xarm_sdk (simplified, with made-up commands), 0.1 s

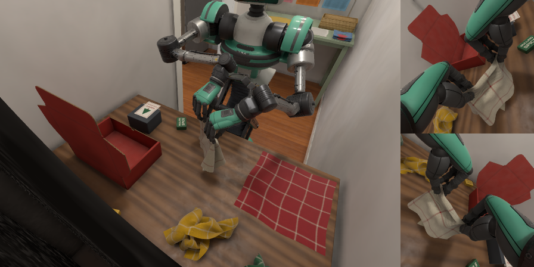R 517 24 189, 14 -2 -99, 97 -21 14, 0, tips 16 37 125, 21 52 126, 5 51 126, -13 47 122, -28 49 110. L 581 101 190, 6 -12 -99, -45 88 -14, 0, tips 16 -38 125, 22 -52 126, 3 -53 126, -13 -47 122, -28 -49 109. Base. Camera 1049 300 694, -62 -34 -70, -51 86 4
right.set_servo_cartesian([516.9, 24.4, 188.9, 172.0, -0.3, 77.9])
right.set_gripper_position(0)
right.move_thumb(16.3, 37.3, 125.1)
right.move_index(21.0, 51.6, 126.0)
right.move_middle(4.5, 51.0, 126.4)
right.move_ring(-12.6, 47.5, 122.1)
right.move_little(-28.0, 48.7, 109.6)
left.set_servo_cartesian([581.1, 101.4, 190.5, -172.0, 0.0, -153.2])
left.set_gripper_position(3)
left.move_thumb(15.7, -37.5, 124.6)
left.move_index(22.0, -52.4, 126.3)
left.move_middle(3.4, -53.3, 125.5)
left.move_ring(-12.7, -47.5, 121.9)
left.move_little(-27.9, -49.4, 109.4)
base.move(0.0, 0.0, 0.0)

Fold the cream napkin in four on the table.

right.set_servo_cartesian([516.3, 23.7, 188.0, 172.1, -0.2, 77.9])
right.move_thumb(15.9, 49.4, 121.2)
right.move_index(20.8, 42.7, 123.3)
right.move_middle(4.4, 46.4, 124.0)
right.move_ring(-12.5, 48.1, 121.9)
right.move_little(-28.0, 48.6, 109.6)
left.set_servo_cartesian([581.4, 102.2, 190.1, -172.0, 0.0, -153.1])
left.set_gripper_position(0)
left.move_thumb(16.4, -50.1, 120.5)
left.move_index(20.2, -43.9, 123.1)
left.move_middle(3.8, -50.1, 124.0)
left.move_ring(-12.6, -47.8, 121.8)
left.move_little(-27.9, -49.3, 109.4)
